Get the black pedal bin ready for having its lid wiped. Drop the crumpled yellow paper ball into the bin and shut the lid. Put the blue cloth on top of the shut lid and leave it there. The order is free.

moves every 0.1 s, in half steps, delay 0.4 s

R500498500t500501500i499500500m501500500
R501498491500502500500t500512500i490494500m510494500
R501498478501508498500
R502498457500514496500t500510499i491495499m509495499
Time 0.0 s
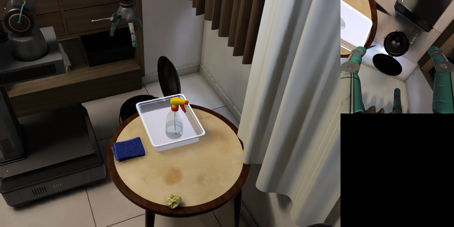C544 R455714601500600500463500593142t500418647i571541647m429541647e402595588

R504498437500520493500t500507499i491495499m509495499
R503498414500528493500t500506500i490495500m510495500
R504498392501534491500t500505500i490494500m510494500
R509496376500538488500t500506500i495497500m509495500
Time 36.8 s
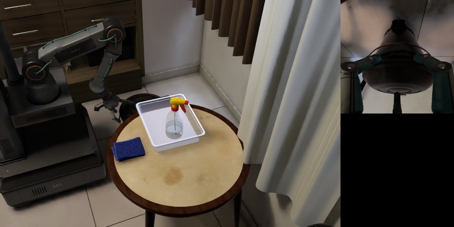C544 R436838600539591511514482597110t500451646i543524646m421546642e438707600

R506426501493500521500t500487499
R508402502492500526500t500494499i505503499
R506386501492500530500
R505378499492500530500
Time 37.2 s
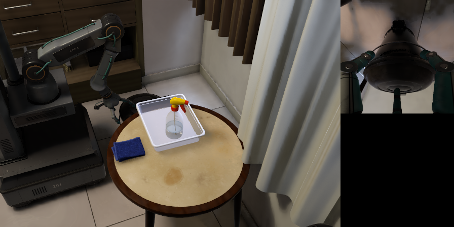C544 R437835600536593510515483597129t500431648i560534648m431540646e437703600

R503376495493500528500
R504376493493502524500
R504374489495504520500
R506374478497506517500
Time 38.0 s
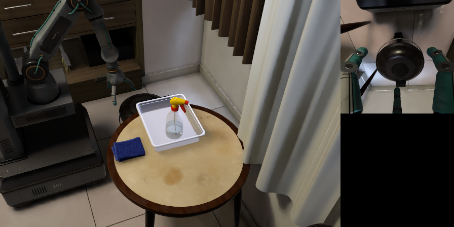C544 R438797599508600502519496598141t500422647i568539647m432539647e408662591

R523422403499520506500
R524440389498520503500
R523456379499522502500
R520468377499522502500
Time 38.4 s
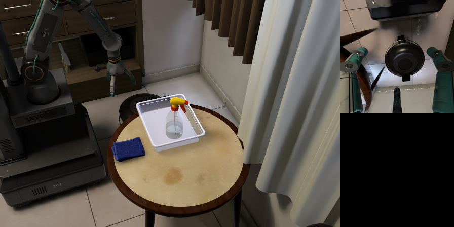C544 R439777589502600501526499596141t500422647i568539647m432539647e393652582

R517476378500522500500
R519482379498520499500
R521486376498520499500
R523490375497520501500
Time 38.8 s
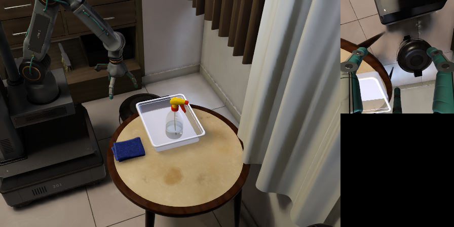C544 R443767570500600501538499592141t500422647i568539647m432539647e387649573

R525494376497520501500
R530498379497518501500
R532502380498516499500
R533512383498514499500
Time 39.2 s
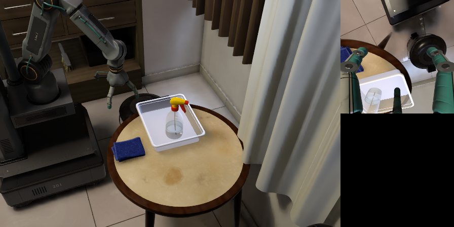C544 R446763548500600501550499587141t500422647i568539647m432539647e388650565

R530522383498514499500
R531536386497512501500
R532542392498512499500
R528544403498508499500
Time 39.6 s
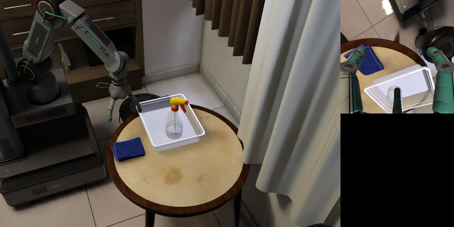C544 R452763526500600501559499581141t500422647i568539647m432539647e393654554

R522540418498508499500
R515532437
R512522454498504499500
R509510473
